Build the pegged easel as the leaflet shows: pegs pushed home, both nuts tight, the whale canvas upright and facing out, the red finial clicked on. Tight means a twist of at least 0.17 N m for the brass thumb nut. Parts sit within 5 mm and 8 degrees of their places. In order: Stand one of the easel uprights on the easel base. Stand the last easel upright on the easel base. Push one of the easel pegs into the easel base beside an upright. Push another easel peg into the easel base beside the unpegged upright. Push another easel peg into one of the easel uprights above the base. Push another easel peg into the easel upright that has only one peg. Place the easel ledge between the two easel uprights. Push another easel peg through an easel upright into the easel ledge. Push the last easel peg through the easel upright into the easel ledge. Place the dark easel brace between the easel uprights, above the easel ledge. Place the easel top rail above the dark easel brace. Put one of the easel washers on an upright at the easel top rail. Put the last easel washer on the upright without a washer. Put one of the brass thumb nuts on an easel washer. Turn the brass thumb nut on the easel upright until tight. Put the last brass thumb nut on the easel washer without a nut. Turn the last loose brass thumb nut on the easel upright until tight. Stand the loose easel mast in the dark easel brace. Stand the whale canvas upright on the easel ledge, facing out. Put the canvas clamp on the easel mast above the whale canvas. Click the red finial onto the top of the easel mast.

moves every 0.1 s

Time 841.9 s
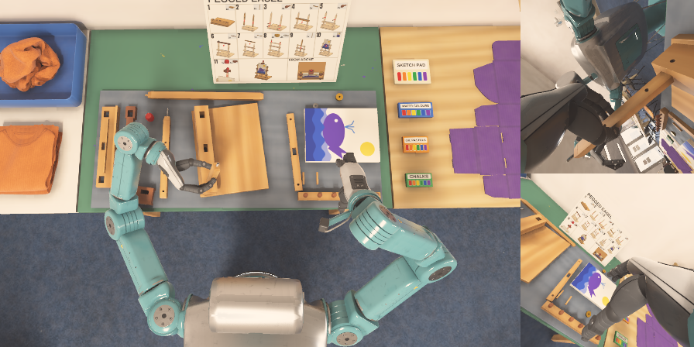C579 R549713284500600500503500600096t515488623i521606624m504606625e598713241 L465736294597523511489500599023t515472624i524434626m506434625e399765264

hold
Lt500503500
hold
L494499499500499500500
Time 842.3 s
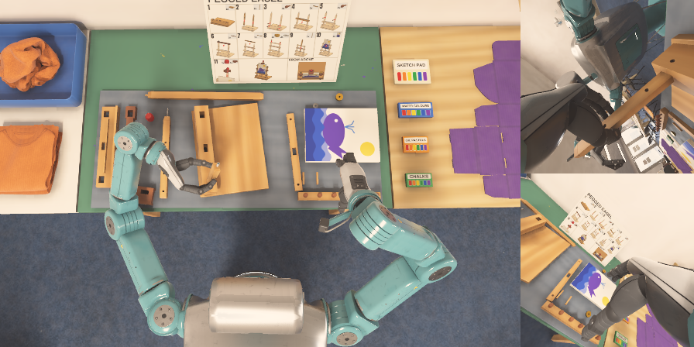C579 R549713284500600500503500600096t515488623i521606624m504606625e598713241 L465736294597523511489500599030t515475624i524431625m506431625e399765264

L483496498499498500500
L477494497496495501500
L480495497492491503500
L484495497489487504500
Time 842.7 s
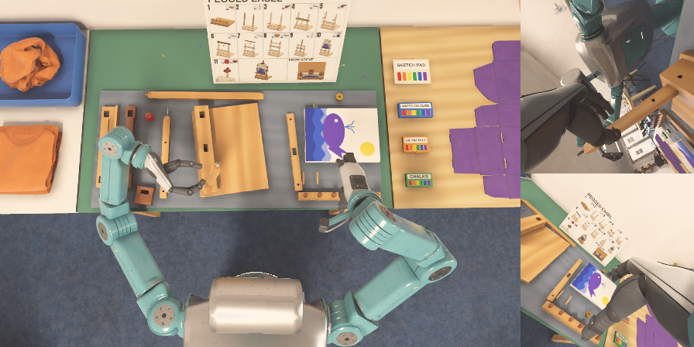C579 R549713284500600500503500600096t515488623i521606624m504606625e598713241 L457734294595527518479507598030t515475624i524431625m506431625e394765260

L484495498488486504500
L484496498488485504500
L484496499488485504500
L484496499488486504500e480493481
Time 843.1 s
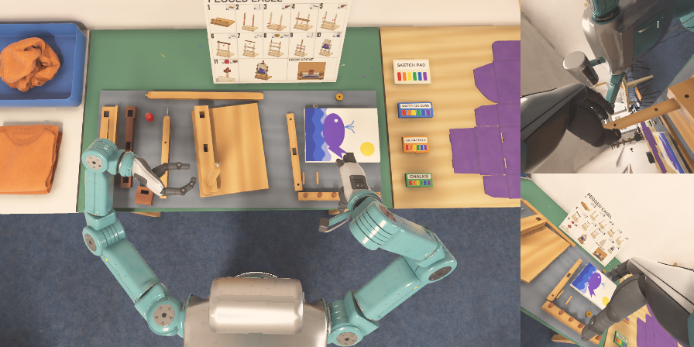C579 R549713284500600500503500600096t515488623i521606624m504606625e598713241 L450733294587537533458522588030t515475624i524431626m506431625e385765253

L484496499488486504500
L484496499488485504500
L483496500488485504500
L483496501488486504500
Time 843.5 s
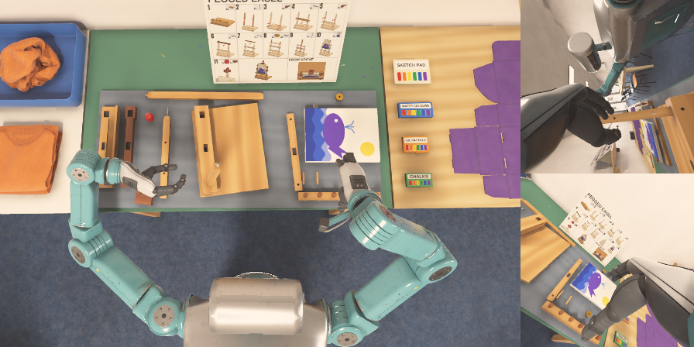C579 R549713284500600500503500600096t515488623i521606624m504606625e599713240 L443732294576548542439533572030t515475624i524431626m506431625e378762246

L483496501488486504500
L483497500488485503500
L483497500488485503500
L482497501488485504500
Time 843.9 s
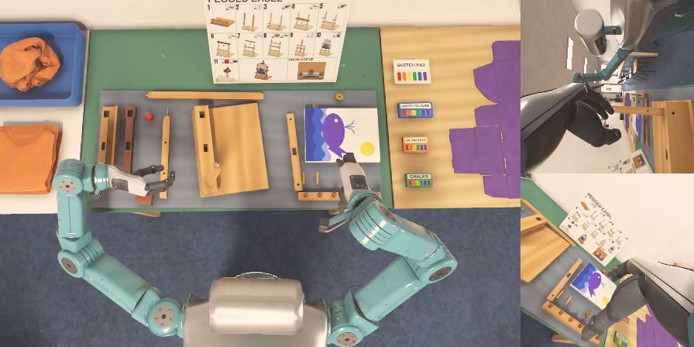C579 R549713284500600500503500600096t515488623i521606624m504606625e598713241 L435731294564560548424540551030t515475624i524431626m506431625e373759239

L482497502488485504500
L482498501489485503500
L482498501489485503500
L482498501488485503500
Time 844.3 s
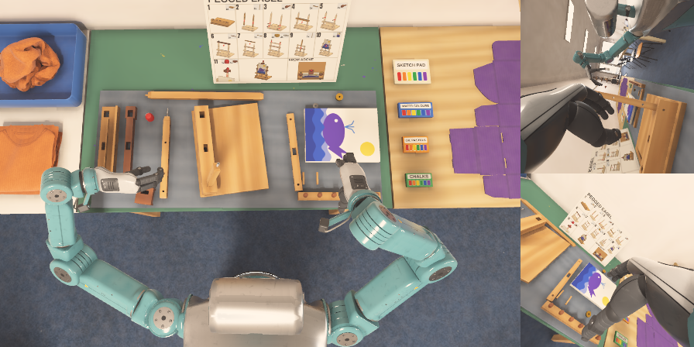C579 R549713284500600500503500600096t515488623i521606624m504606625e598713241 L427730295550571549413543526030t515475624i524431626m506431625e370755234

L482498502488485503500
L481500502488484503500
L481500501489484503500
L480501500489485503500
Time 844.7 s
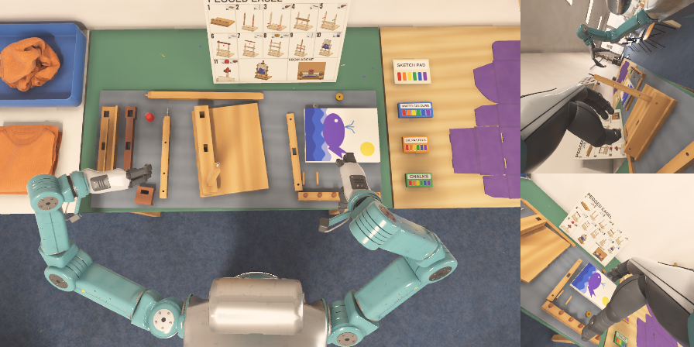C579 R549713284500600500503500600096t515488623i521606624m504606625e598713240 L419730295536581546409541499030t515475624i524431626m506431625e368752231

L480501500489485503500
L480502500489484503500
L480503500489484503500e497493492
L480505499489484502500
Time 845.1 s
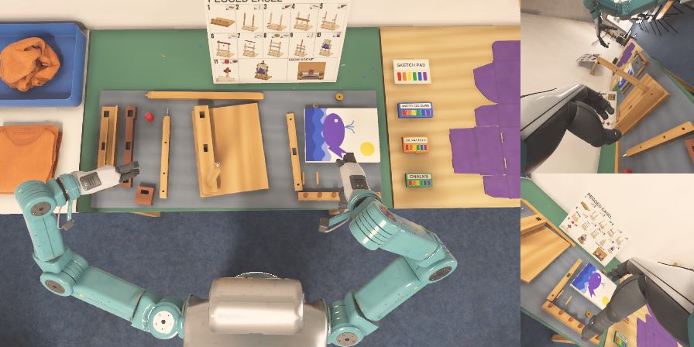C579 R549713284500600500503500600096t515488623i521606624m504606625e598713241 L411732295524589540410536475030t515475624i524431626m506431625e367750228

L480505499489484502500
L480506497489485503500
L480508497489485503500
L480509496489484502500
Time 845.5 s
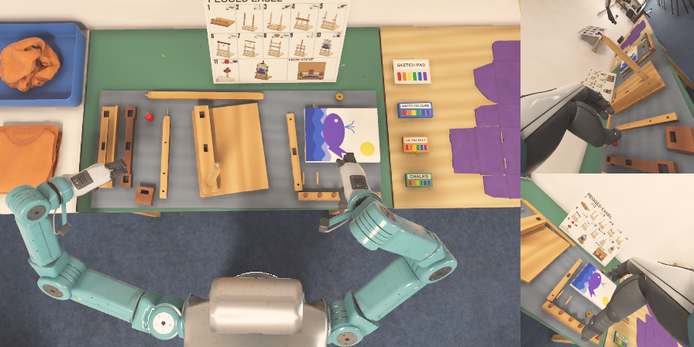C579 R549713284500600500503500600096t515488623i521606624m504606625e598713241 L401735294512595528419526448030t515475624i524431626m506431625e366749225

L480509495489483502500
L480510494490484502500
L480511494490484502500
L479512493490484502500
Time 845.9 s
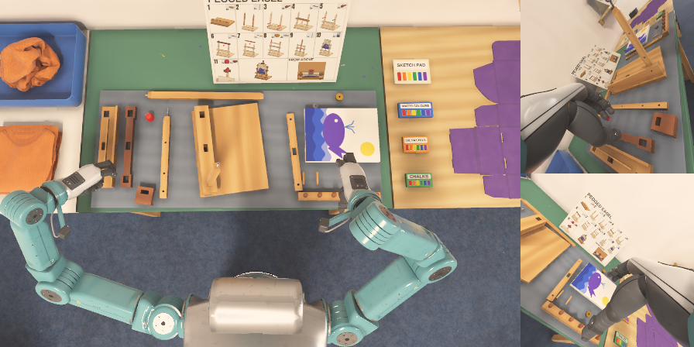C579 R549713284500600500503500600096t515488623i521606624m504606625e598713241 L393739291506598517431516429030t515475624i524431626m506431625e365749223

L478511492490483502500
L479511492490484502500
L481510493490484502500
L485508495493488502500
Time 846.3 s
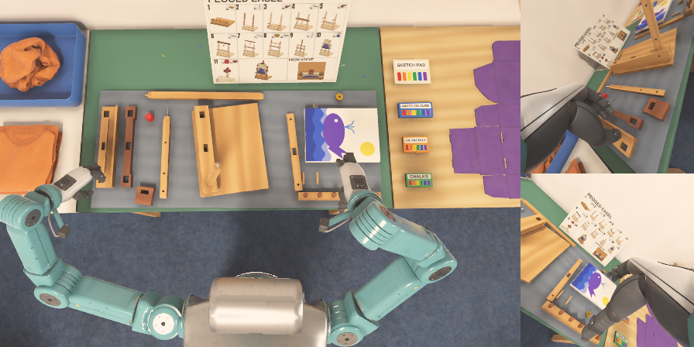C579 R549713284500600500503500600096t515488623i521606624m504606625e598713241 L383744287501600501452502412030t515475624i524431626m506431625e364749220

L492504498497494501500
L498501499499498501500
hold
hold
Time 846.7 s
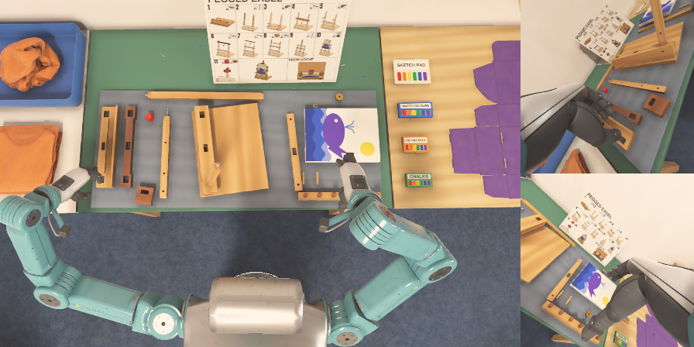C579 R549713284500600500503500600096t515488623i521606624m504606625e598713241 L382745287500600500455500411030t515475624i524431625m506431625e364749220

hold
R500497499 L500497500
R500493499e499494498 L500493499e501494500
R500488498e499489496 L500488499e501490499
R500484497501500500500e499486495 L500484498e501486499
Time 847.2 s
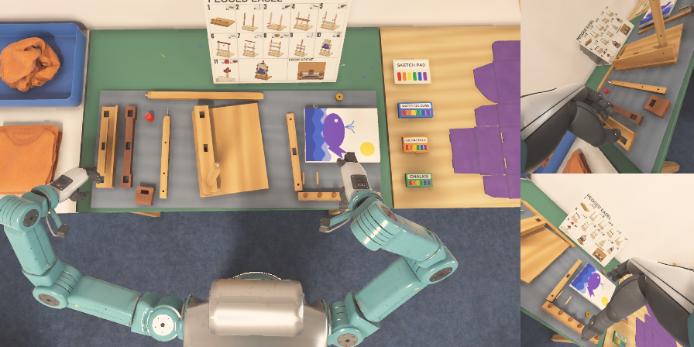C579 R549710283500600500503500600096t515488623i521606624m504606625e598711240 L382742286500600500455500411030t515475624i524431626m506431625e365747220

R500481498e497484496 L500481499501500500500e502484500
R500478500e495481496 L500478500e503481502
R499473499e493478496 L500474499e505479504
R500474499e493478496 L500473499e505477504
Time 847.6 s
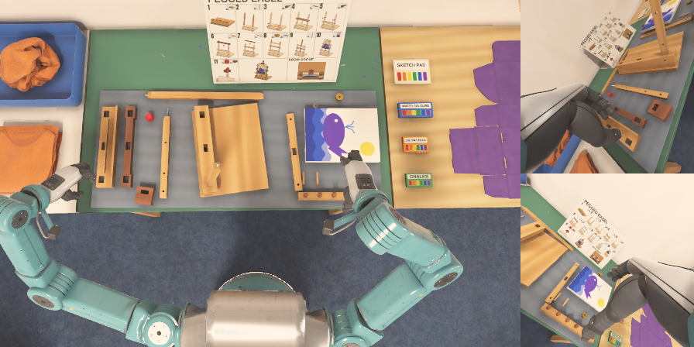C579 R549700283500600501503499600096t515488623i521606624m504606625e596703238 L382732286500600501455501411030t515475624i524431626m506431625e366739221

R500477500e495480495 L500477500e504477501
R500480500e496482496 L500480500e503479500
R500479500e496482496 L500480500e504479500
R500478500e496480495 L500478500e504478499
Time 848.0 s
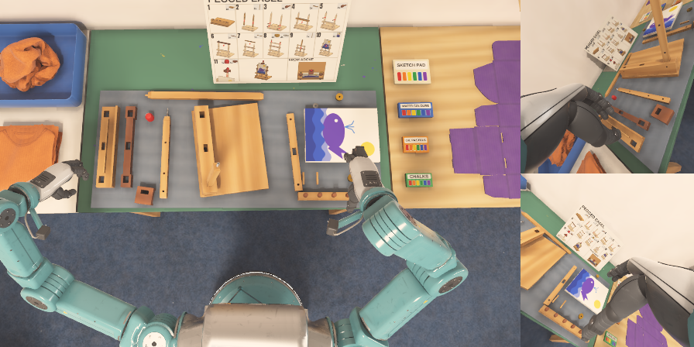C579 R549690282500600501503499600096t515488623i521606624m504606625e594694236 L382723286500600501455500411030t515475624i524431625m506431625e368730221

R500478499e496480495 L501477500e504477499
R500480500e497481495 L500479500e503478498
R500479500e496480495 L500479500e504478498
R500479500e496480495 L500479500e503477498
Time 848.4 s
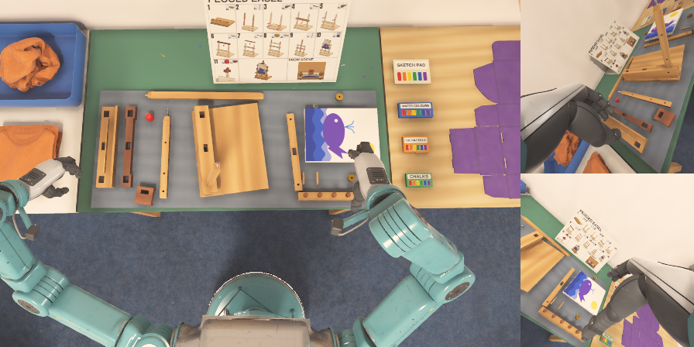C579 R549681282500600501503499600096t515488623i521606624m504606625e592686234 L382714286500600501455500411030t515475624i524431626m506431625e369720221

R500479500e496481495 L500479500e504478498
R500480501e496482496 L500480501e504479499
R500479501e496480496 L500479501e504478499
R500477500e495479495 L500477500e504476499
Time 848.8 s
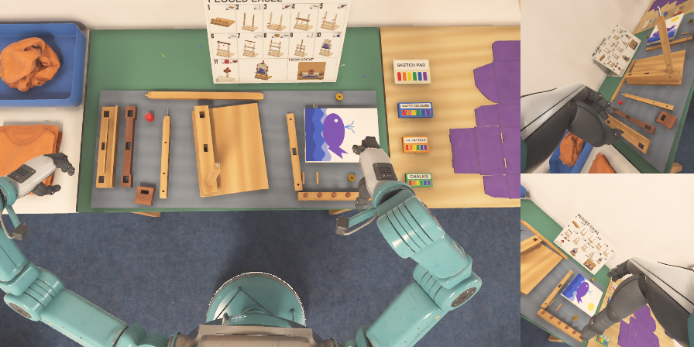C579 R549673282500600500503500600096t515488623i521606624m504606625e590678232 L382705286500600501455500411030t515475624i524431626m506431625e371711220

R500479500e496481495 L500479500e504478498
R500482500e497482496 L500481500e503480498
R500480501e496481496 L500480501e504479499
R500479500e496481496 L500480500e504478499
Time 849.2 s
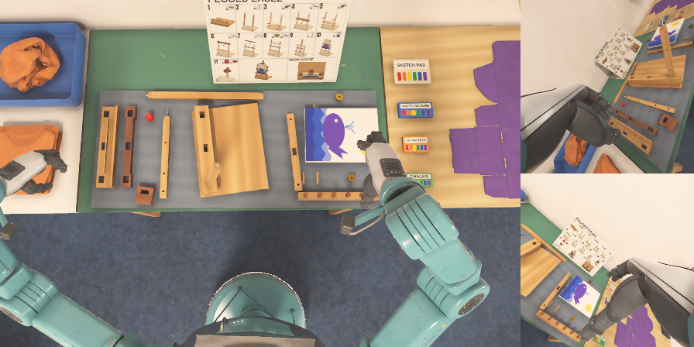C579 R549664283500600501503499600096t515488623i521606624m504606625e588669230 L382696286500600501455500411030t515475624i524431626m506431625e373701220

R500479500e496481496 L500479500e504478499
R500480501e496481496 L500479501e505478499
R500480501e495480496 L500479501e505477499
R500480501e495481497 L500480500e504478499
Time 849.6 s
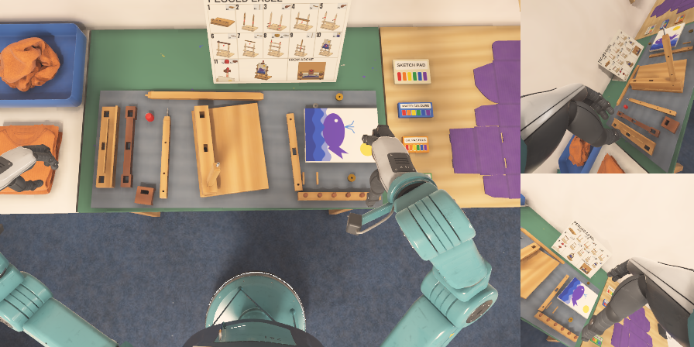C579 R549655283500600501503499600096t515488623i521606624m504606625e586661229 L382687286500600501455500411030t515475624i524431626m506431625e375692219

R500479501e495481497 L500480500500500500500e505478499
R500478500e495479497 L500478500e505476500
R500479501e495480497 L500478501e505476500
R500479501e494481498 L500479501e505477500
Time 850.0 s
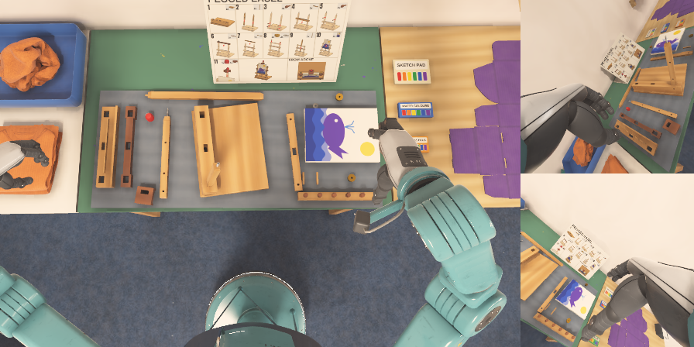C579 R549646283500600501503499600096t515488623i521606624m504606625e584653227 L382678286500600500455500411030t515475624i524431626m506431625e377682219

R500480501e494482498 L500481501e505478500
R500482501e495483499 L501483501e505480500
R500486501e498486500 L500486501500500500500e503482499
R500490501e498490500 L500490501e503487499
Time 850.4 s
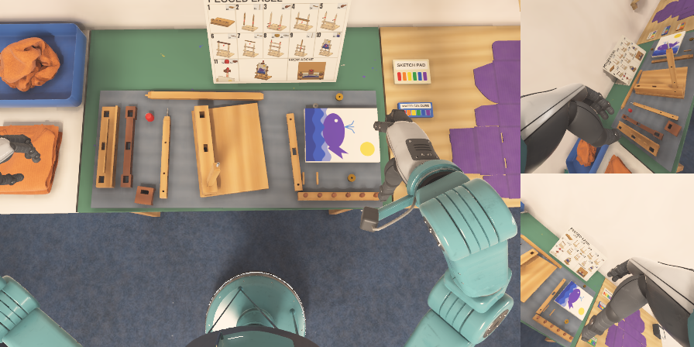C579 R549639283500600501503499600096t515488623i521606624m504606625e582646227 L382672287500600500455500411030t515475624i524431626m506431625e379674219

R500495501499500500500e498496501 L500495501
R500499502 L500498501499500500500e503498502
hold
hold
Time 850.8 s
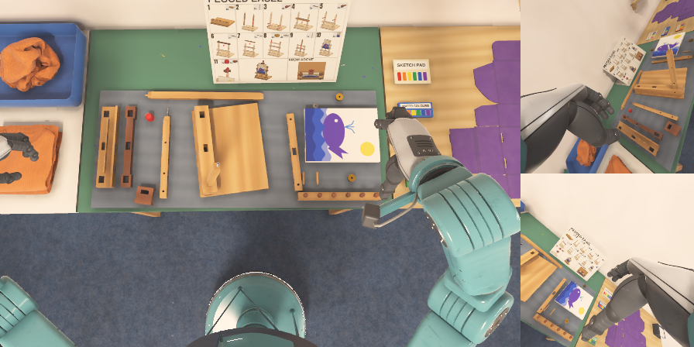C579 R549638284500600499503501600096t515488623i521606624m504606625e581645227 L382670287500600499455499411030t515475624i524431625m506431625e379672219

hold
hold
hold
R500500500 L500500500 B503500493
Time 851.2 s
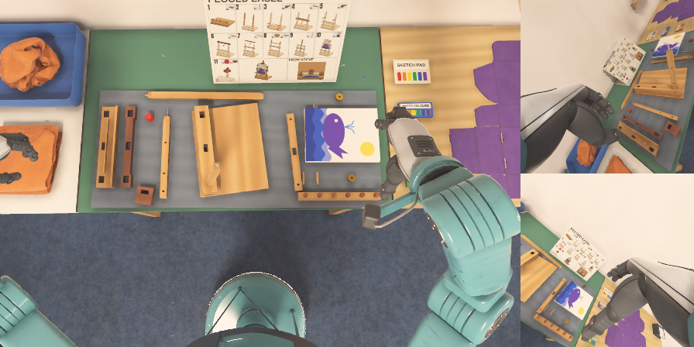C579 R549638284500600500503500600096t515488623i521606624m504606625e581645227 L382670287500600499455500411030t515475624i524431626m506431625e379672219

B508499478
B514498461
B518497448
B522497439
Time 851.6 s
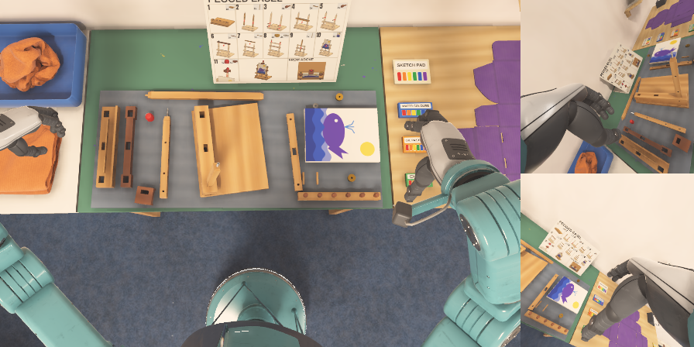C579 R563638283500600500514500599096t515488623i521606624m504606625e589645223 L398670303500600499446500416030t515475624i524431625m506431625e388672236

B523497435
B522497436
B520497444
B516498456
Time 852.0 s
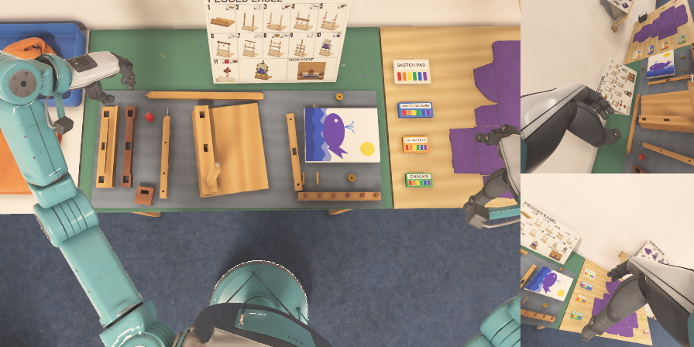C579 R586638278500600500530500595096t515488623i521606624m504606625e603645214 L426670326500600499432499427030t515475624i524431626m506431625e408672265

B510499472
hold
hold
hold
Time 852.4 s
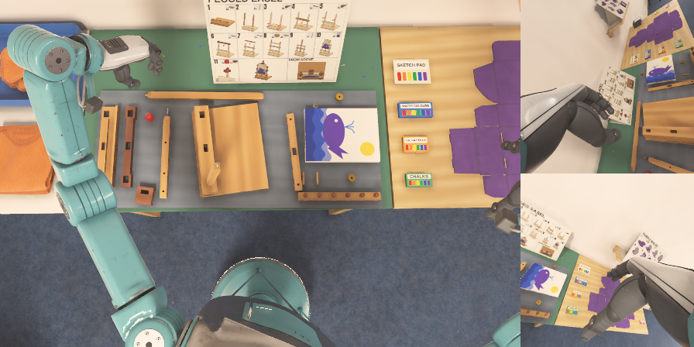C579 R595638275500600500537500593096t515488623i521606624m504606625e606645211 L439670334500600499427499431030t515475624i524431626m506431625e414672271

hold
hold
L496509497498492501500e489507494
L492518493496485501500e479512488
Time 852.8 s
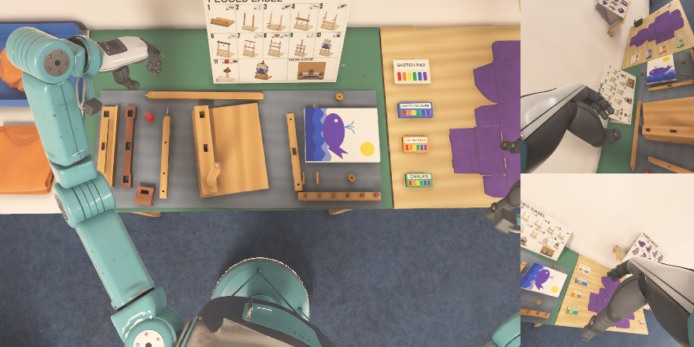C579 R595638275500600500537500593096t515488623i521606624m504606625e606645211 L438671333499600499430498428030t515475624i524431626m506431625e412673270

L490526492496481501500
L491529494496481501500
L491531496496481501500
L492532497497481501500
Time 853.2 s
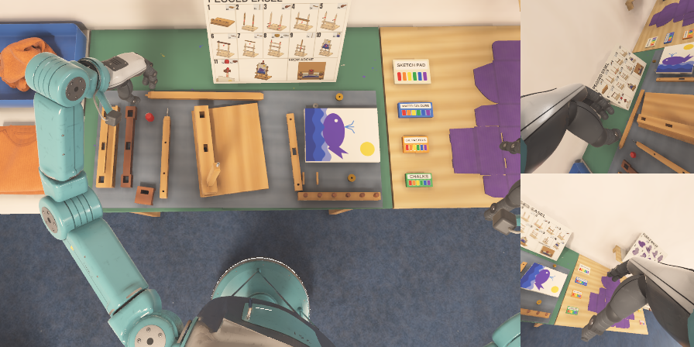C579 R595638275500600500537500593096t515488623i521606624m504606625e606645211 L434683330499600492452493412030t515475624i524431626m506431625e403680265

L492532497497481501500
L493532497497481501500
L493532497498481501500
L494533498499481501500
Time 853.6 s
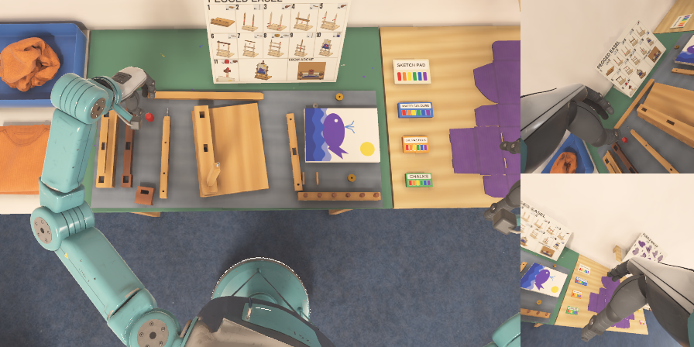C579 R595638275500600500537500593096t515488623i521606624m504606625e606645211 L431696329500599488478489403030t515475624i524431626m506431625e397685259

L494532498499481501500
L494532498499480501500
L494531498499480501500
L495531498499481501500
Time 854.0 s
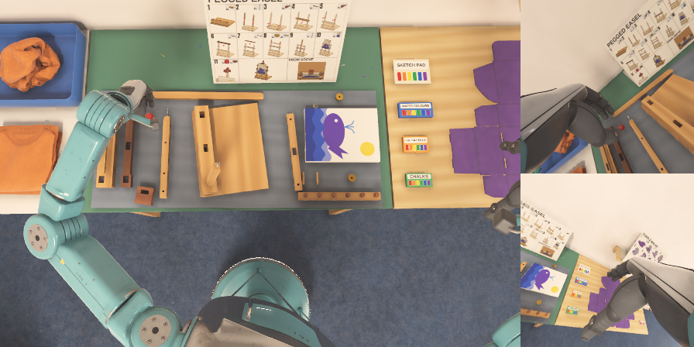C579 R595638275500600500537500593096t515488623i521606624m504606625e606645211 L429710328502599487507487401030t515475624i524431626m506431625e393688255

L495531498499481501500
L496531499500481501500
L496530499500481502500
L496529499501480502500
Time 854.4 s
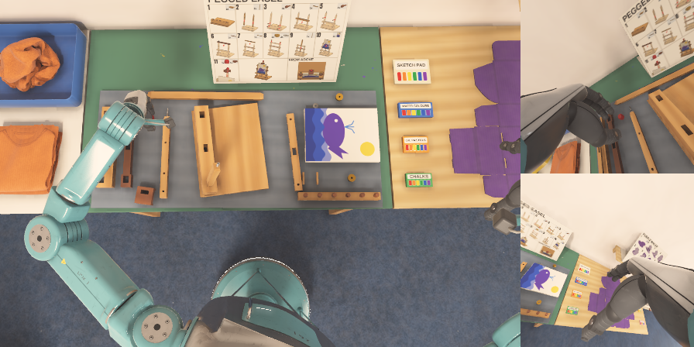C579 R595638275500600500537500593096t515488623i521606624m504606625e606645211 L427723328503599487534487407030t515475624i524431626m506431625e392691253

L496529498501480501500
L496529498501481501500
L496529498501481502500e505508504
L497529499501481502500
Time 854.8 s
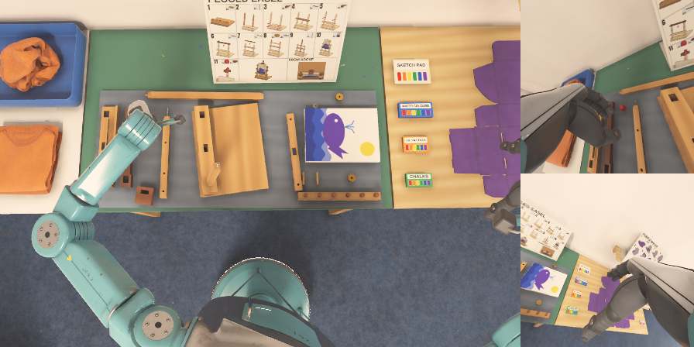C579 R595638275500600500537500593096t515488623i521606624m504606625e606645211 L426733327505599490556489418030t515475624i524431626m506431625e394695254

L497528499501481502500
L497528499501480502500
L497527498501480502500
L498527499501481502500
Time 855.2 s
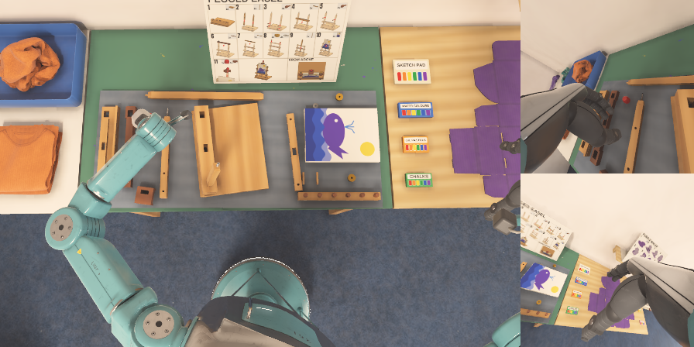C579 R595638275500600500537500593096t515488623i521606624m504606625e606645211 L424747327505600493579492440030t515475624i524431626m506431625e398700256

L497527499501481502500
L497527499502481502500
L498526499502481502500
L499526498501481503500
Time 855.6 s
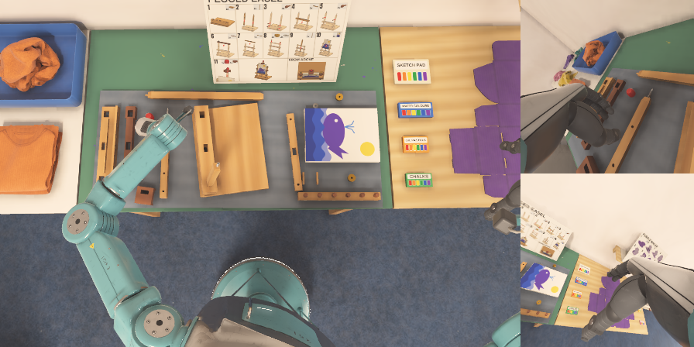C579 R595638275500600500537500593096t515488623i521606624m504606625e606645211 L423758326504600496593495464030t515475624i524431626m506431625e403707259

L499525499501481503500
L499525499502481502500
L499524499502481502500
L500522499502483502500
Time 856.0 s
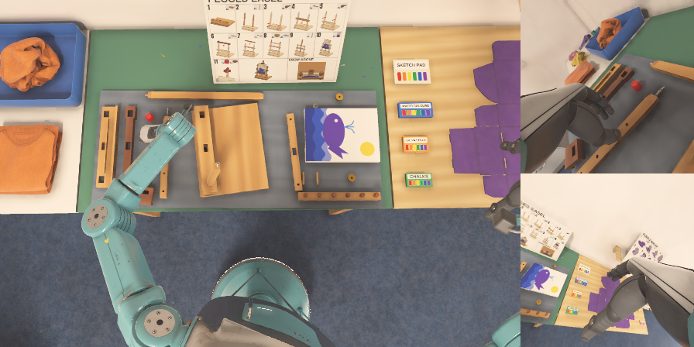C579 R595638275500600500537500593096t515488623i521606624m504606625e606645211 L422768326501600499600498491030t515475624i524431626m506431625e411713261

L501514500501489502500
L500505500
hold
hold
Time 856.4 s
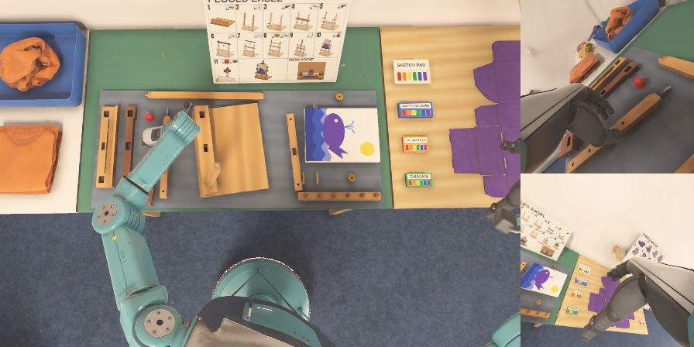C579 R595638275500600500537500593096t515488623i521606624m504606625e606645211 L423772326500600500600500501030t515475624i524431626m506431625e414715262

hold
L499509499
L498518499
L498522499e502504498
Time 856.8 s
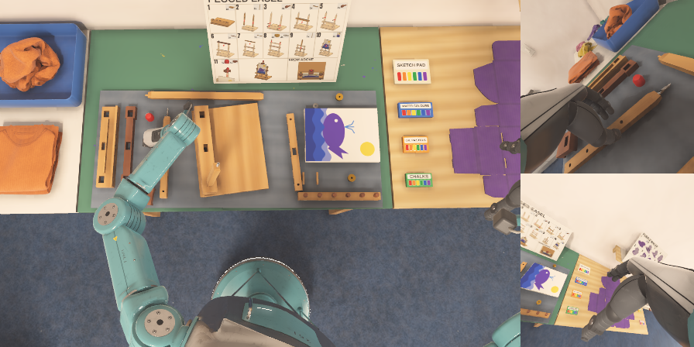C579 R595638275500600500537500593096t515488623i521606624m504606625e606645211 L422775326500600500600500501030t515475624i524431626m506431625e415717262

L499519500e503503499
L500511500501501499500
hold
L500500500500500500500
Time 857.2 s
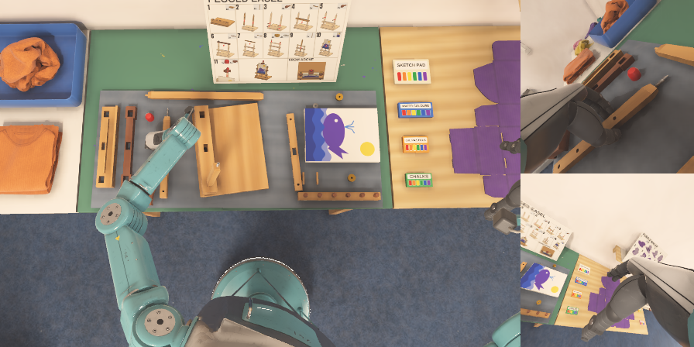C579 R595638275500600500537500593096t515488623i521606624m504606625e606645211 L422781326501600500600499500030t515475624i524431626m506431625e415717261

Lt500497500i500503500m500503500
Lt500495500i500505500m500505500
L500500500t500495500i500505500m500505500
Lt500496500i500506500m500505500
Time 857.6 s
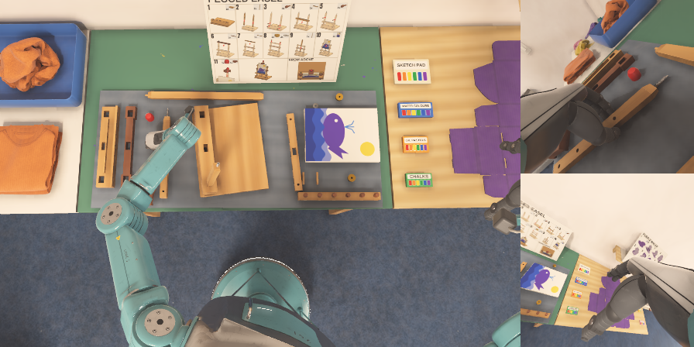C579 R595638275500600500537500593096t515488623i521606624m504606625e606645211 L422781326500600500600500500022t515472624i524435626m506435625e416718262

Lt500496500i500506500m500505500
Lt500501500i500501500m500502500
Lt500495499i499502499m500502499
Lt501488497i499505498m500504498
Lt502483495i499507498m500506497
Li499507498
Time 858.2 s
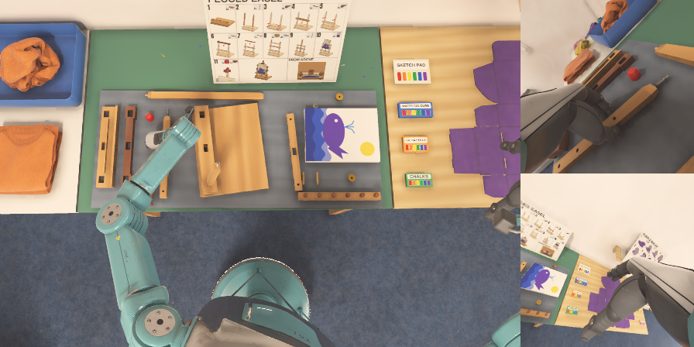C579 R595638275500600500537500593096t515488623i521606624m504606625e606645211 L422781326500600500600500500018t515470624i524437625m507437625e416718262

Lt501484495i499509497m499508497
hold
hold
L501487501
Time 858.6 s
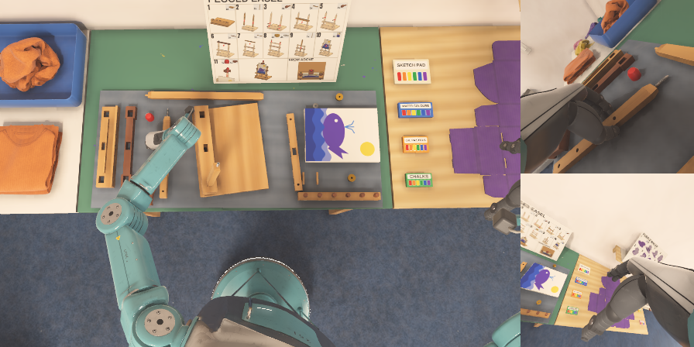C579 R595638275500600500537500593096t515488623i521606624m504606625e606645211 L422781325500600500600500500017t515470624i524438625m506438625e416718262

L502474502501502498500
L504469504504506494500
L505473506506509491500
L507476508507511489500
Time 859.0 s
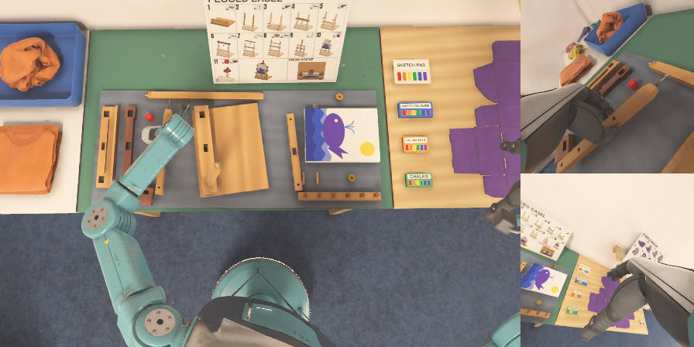C579 R595638275500600500537500593096t515488623i521606624m504606625e606645211 L424769328510599506599491490017t515470624i524438625m506437625e409713260

L507477509507512488500
L507478509508512487500
L507478510509512487500
L507479511509512488500
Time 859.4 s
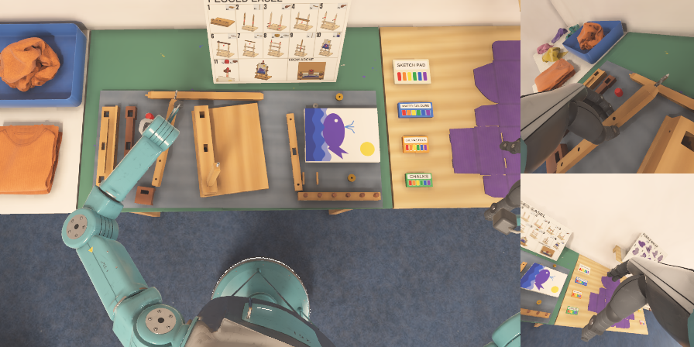C579 R595638275500600500537500593096t515488623i521606624m504606625e606645211 L428759332529595514593476471017t515469624i524438625m506437625e401709256

L507478512509512489500
L507478512509511489500
L507478511509511488500
L507479511510512488500e487486491
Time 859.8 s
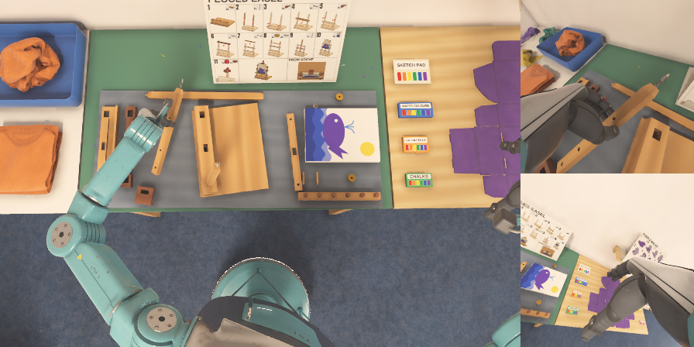C579 R595638275500600500537500593096t515488623i521606624m504606625e606645211 L431751337544588519583468455017t515469624i524438625m506437625e395704252

L507478512510512489500
L508478512511511489500
L508479512511511489500
L509479512511511489500
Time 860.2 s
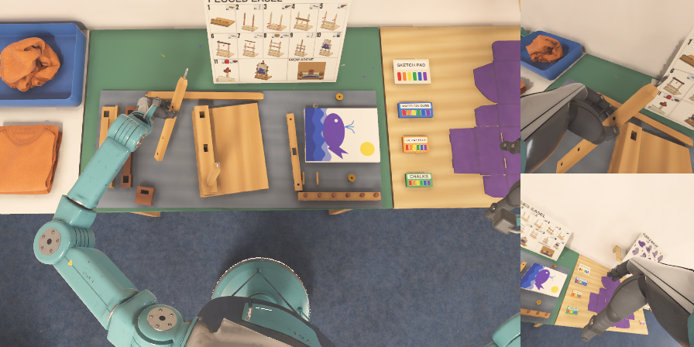C579 R595638275500600500537500593096t515488623i521606624m504606625e606645211 L436741342563574523567464435017t515469624i524438625m506437625e391700249

L509478512511511490500
L510479512512511490500t503484496i498508498
L511479511512510490500
L512480511512510489500
